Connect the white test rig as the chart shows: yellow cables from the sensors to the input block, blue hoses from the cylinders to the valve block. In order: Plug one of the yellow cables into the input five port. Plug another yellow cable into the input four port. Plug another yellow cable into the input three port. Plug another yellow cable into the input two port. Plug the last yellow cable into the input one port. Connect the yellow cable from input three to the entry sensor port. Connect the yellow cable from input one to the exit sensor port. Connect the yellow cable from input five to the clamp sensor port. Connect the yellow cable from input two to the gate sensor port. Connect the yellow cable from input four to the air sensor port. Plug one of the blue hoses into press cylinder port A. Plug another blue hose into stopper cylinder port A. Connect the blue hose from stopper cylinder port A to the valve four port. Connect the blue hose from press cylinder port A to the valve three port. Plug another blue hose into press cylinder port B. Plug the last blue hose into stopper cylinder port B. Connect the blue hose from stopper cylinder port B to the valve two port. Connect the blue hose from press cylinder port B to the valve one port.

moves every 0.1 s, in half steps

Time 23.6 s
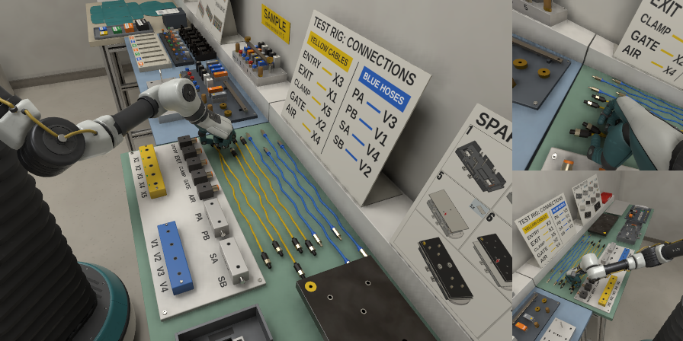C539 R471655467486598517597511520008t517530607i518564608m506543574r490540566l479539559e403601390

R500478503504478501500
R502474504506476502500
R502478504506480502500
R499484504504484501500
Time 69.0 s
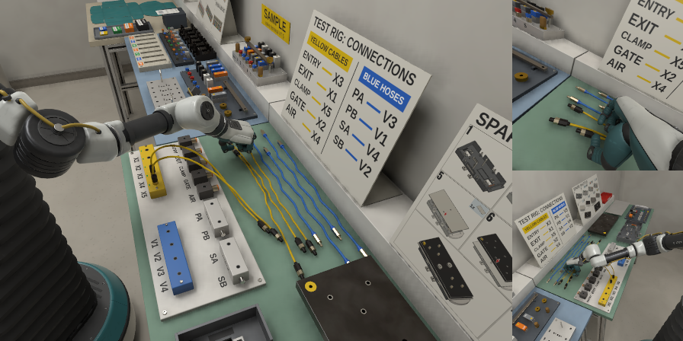C539 R488652458497597525593493536009t518530607i518564608m506544574r490540566l479540559e410591379

R498486493500502500500
hold
hold
hold
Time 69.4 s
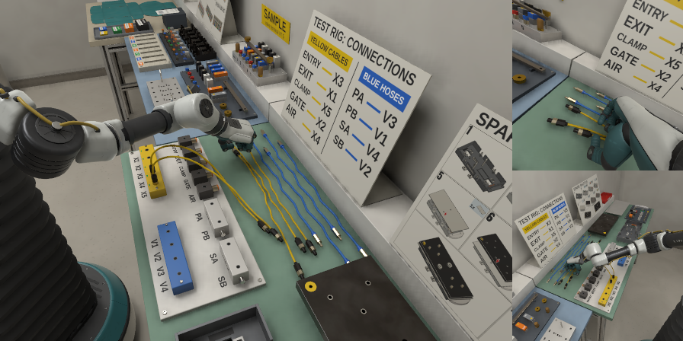C539 R488650457497597525593493535009t518530607i518564608m506544574r490540566l479540559e411590378

R499504507497492503500
R499512513498482506500
R501516517496476507500
R500516516496476507500
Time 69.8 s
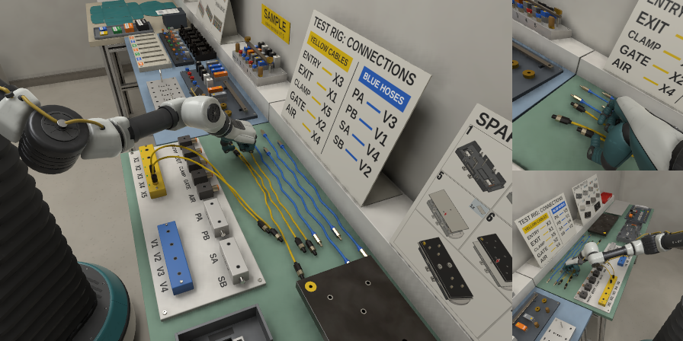C539 R488653459491597523589497546009t518530607i518564608m506544574r490540566l479540559e412591382

R499522513498484506500
R496528507
R496526505
R496520502
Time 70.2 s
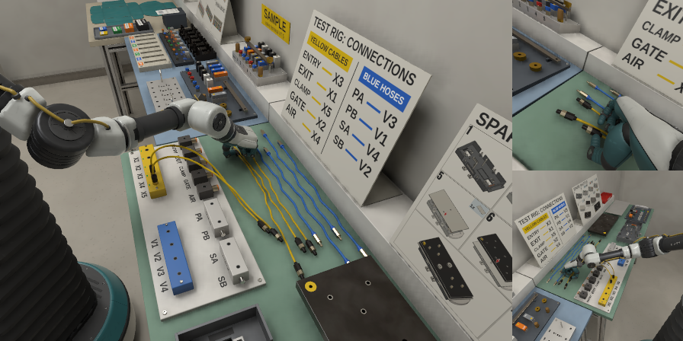C539 R488659461488597522586500550009t518530607i518564608m506544574r490540566l479540559e411593388

R497512500
R498510499
hold
R497502500
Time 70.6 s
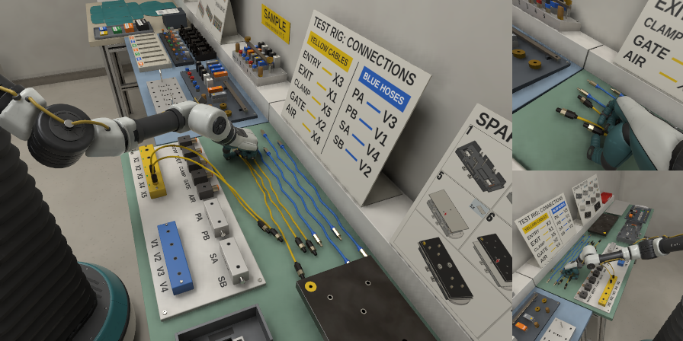C539 R488660461488597522586499550009t518530606i518564608m506544574r490540566l479540559e410594389

hold
hold
Rt500504500i501495500
hold
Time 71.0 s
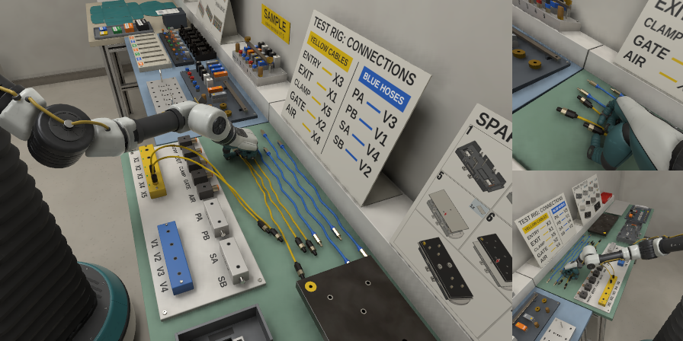C539 R488660461488597522587499550007t518531606i518562608m506544574r490540566l479540559e410594389

R496502502t500504500i501495500
Rt500498500i501494499
R494502500
Rt500507497i501492496m500500499r500500499l500500499
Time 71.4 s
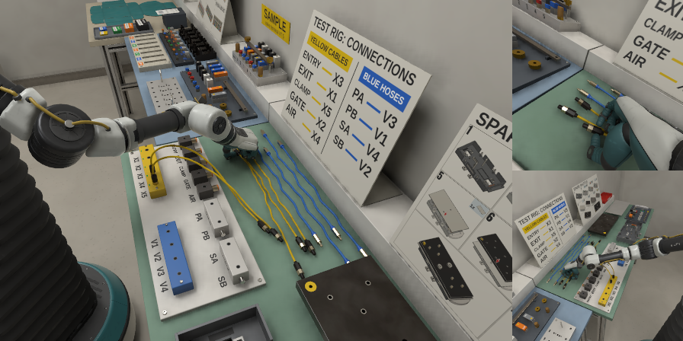C539 R488660461488597522587499550006t518530606i519559608m506544574r490540566l479540559e410594390

Rt502517492i503485490m500500497r500500497l500500497
Rt502524487i504479485
R496496499i504483488m500500497r500500497l500500498
R496488499t502518490i503485491m500500497r500500497l501500498
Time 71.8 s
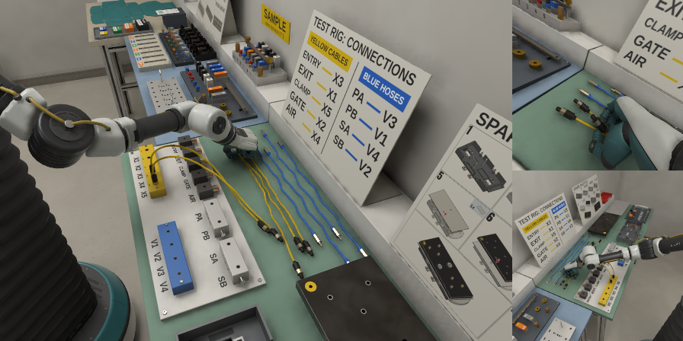C539 R488660461488597522587499550000t519538604i519553605m506544570r490540562l479540556e410594389

R496476499m500500497l501501498
R497468500t502515491i503486492m500500497r500500497l501501498
R497462500t501514491i502487492m500500497l500500498
R497464500t501513492i502488493m500500497r500501497l500500498
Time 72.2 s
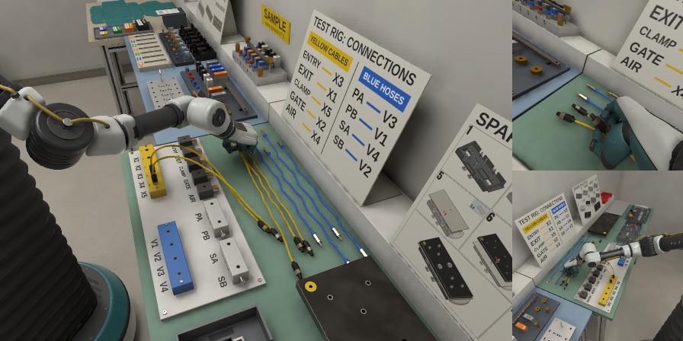C539 R488655461488597522587499550000t518539606i520553607m507544565r490540559l479540553e412592386

R497470500t501510494i502491495m500500497l500500498
R497480500i501490495l500501498
Rt501510494m500501499r499501498
hold
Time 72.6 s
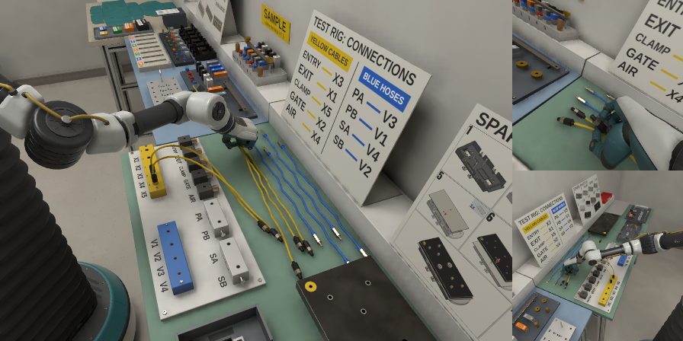C539 R488652461488597522587499550000t519539606i520552608m507545563r490541557l479541551e413590384

R497496500t500511494i501490494r499501499l500501499
Rr500502499
hold
Rt501512493
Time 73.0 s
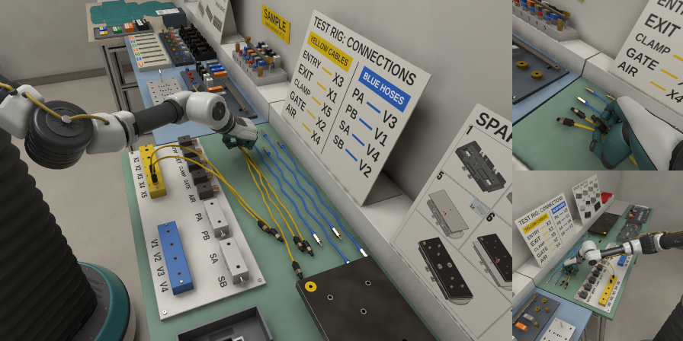C539 R488652461488597522587500550000t518538607i519552608m507545563r490543555l478542550e413590384

hold
hold
hold
hold
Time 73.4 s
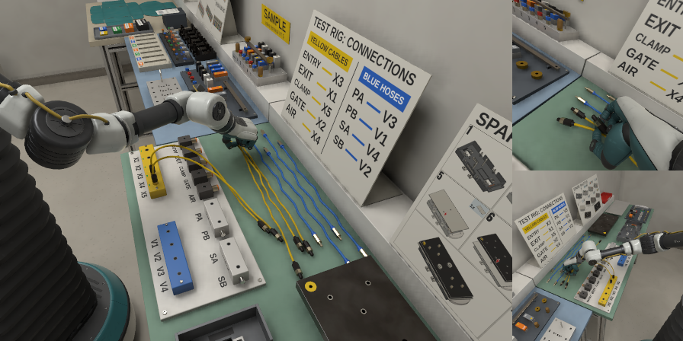C539 R488652461488597522587500550000t518539607i519552608m507545563r490543555l478542550e413590384

R497508500
R497520500
R497528500499500502500
R497528500
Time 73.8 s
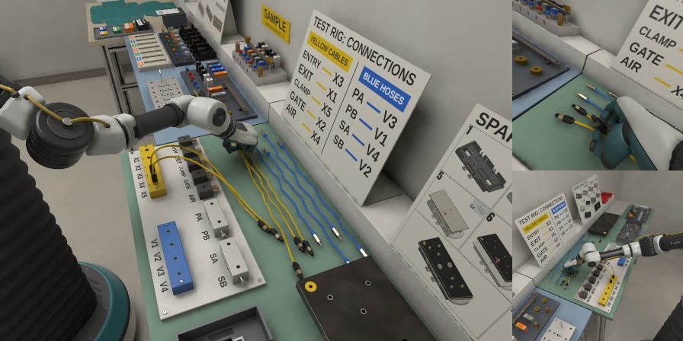C539 R488656461487597521587500550000t518539607i519552608m507545563r490543555l478542550e412592386

R497524500
R496518499
R497506500
hold
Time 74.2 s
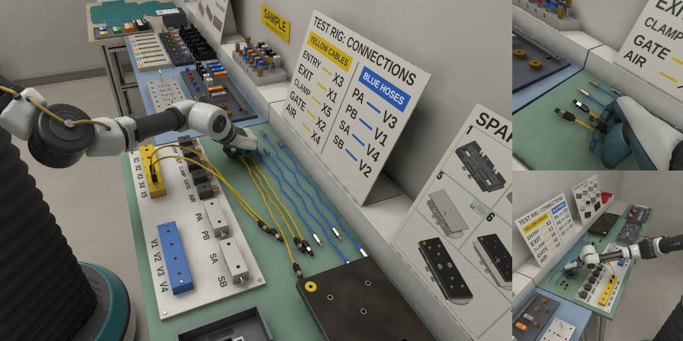C539 R488660461487597521587500550000t518539607i519552608m507545563r490543555l478542550e411594389

hold
hold
Rt501510494i502492494m500499501r500500501l500499501
Rt500502497i500501498m500500502r500499504
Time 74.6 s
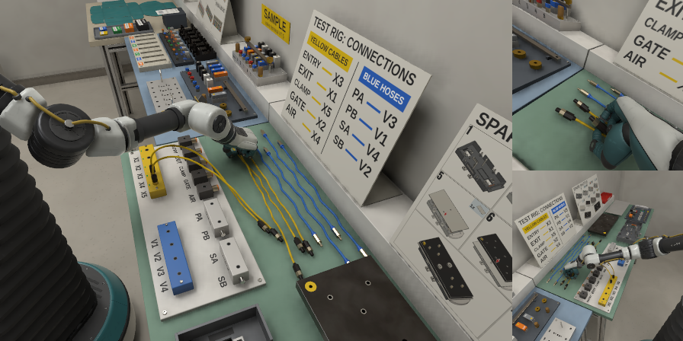C539 R488660461487597521587500550000t518539607i519552608m507545563r490543556l478542551e411594389

Rt500493501i499509500m500497507r500497508l501498505
Rt499491500i498511500m500499506r500498505l501498507
Rt499490501i498511501m500500505
Rt500496499i499508500m500500503r500500502l500499504
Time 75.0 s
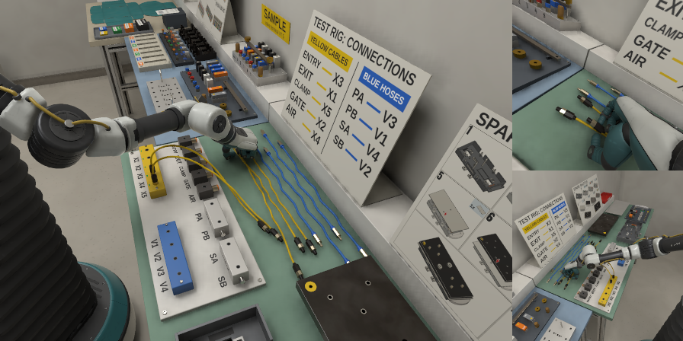C539 R488660461487597521587500550009t517530607i518564608m507544570r490541562l479539558e411594389

Rt500499500m500500505l500500502
Rr500500502
R497494500i500499500r500500502
R497488500i500498500r500500502
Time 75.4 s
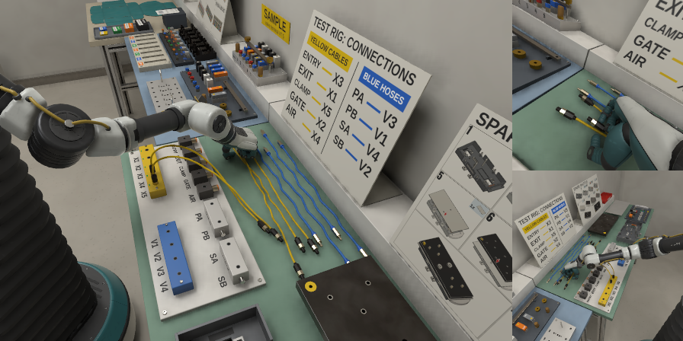C539 R488660461487597521587500550011t517529607i517567608m507543574r490540565l478539559e411594389

R497480500i500497500
R497470500
R497472500
Ri500499500
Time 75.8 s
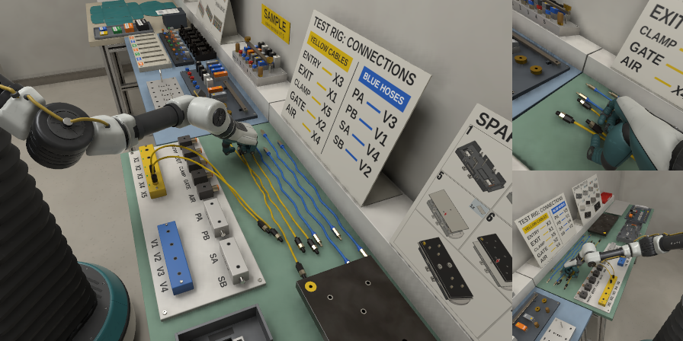C539 R488655461487597521587500550009t517529607i518565608m507543575r490540566l478539559e412592386

hold
hold
hold
hold
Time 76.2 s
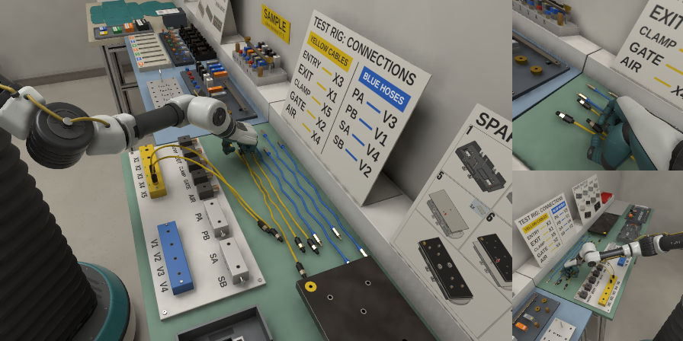C539 R488655461487597521587500550009t517530607i518564608m507543575r490540566l478539559e412592386

R501482490500496500500
R506470478500494500500
R507466477498494499500
R503476484498496499500
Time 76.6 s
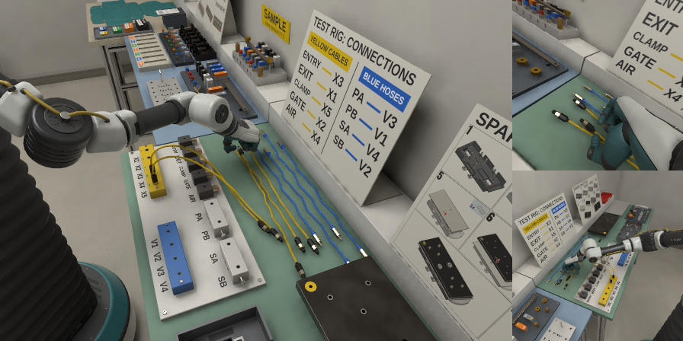C539 R489651457487597520585500553009t517530607i518564608m507543575r490540566l478539559e414587382

R500486494
R498492499
hold
hold
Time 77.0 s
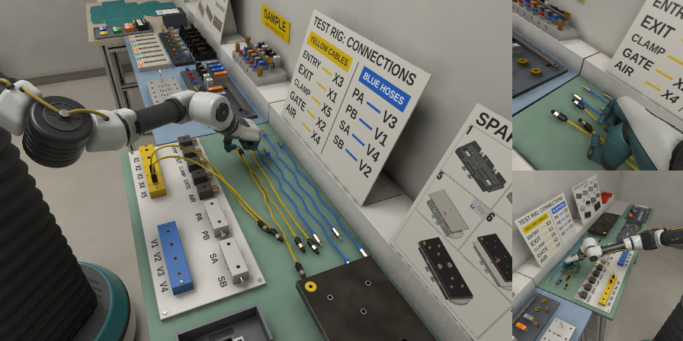C539 R489650457487597520585500553009t517530607i518564608m507543575r490540566l478539559e415586381

R499500507500508500500
R501504511500518500500
R500508516500524500500
R500508516500526500500
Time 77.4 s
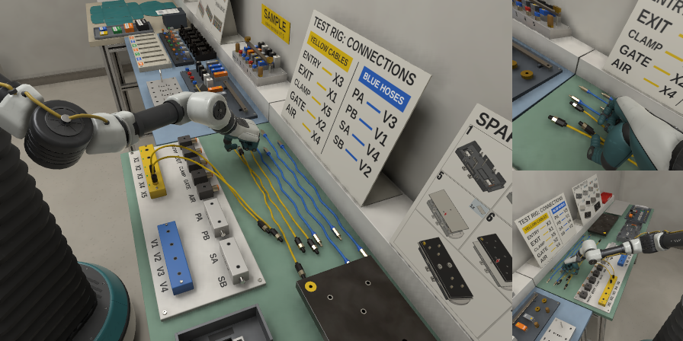C539 R490652459489597522590500543009t517530607i518564608m507543575r490540566l478539559e413589384

R500508516500526500500
R499510513500524500500
R499518510
R498526506500506500500
